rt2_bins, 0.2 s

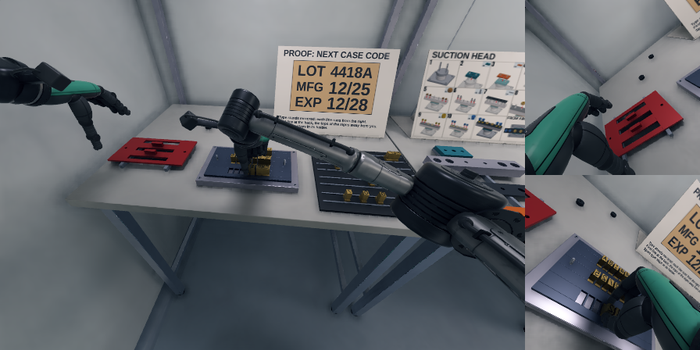R 589 15 40, 0 0 -100, 98 -18 0, 7, tips 15 31 124, 16 60 125, 7 45 63, -10 43 56, -22 42 50. L 612 332 150, 24 -4 -97, -96 15 -24, 96, tips 15 12 123, 21 -106 124, 4 -106 125, -13 -107 122, -28 -104 102. Base. Camera 181 -4 372, 74 -4 -67, -5 -100 1

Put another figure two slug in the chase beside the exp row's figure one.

0 128 128 128 128 128 128 214 128 125 128 128 134 128 128 127 130 128 127 131 128 127 130 128 128 128 128 128 128 0 128 128 128 128 128 128 128 128 128 128 128 128 128 128 128 128 128 128
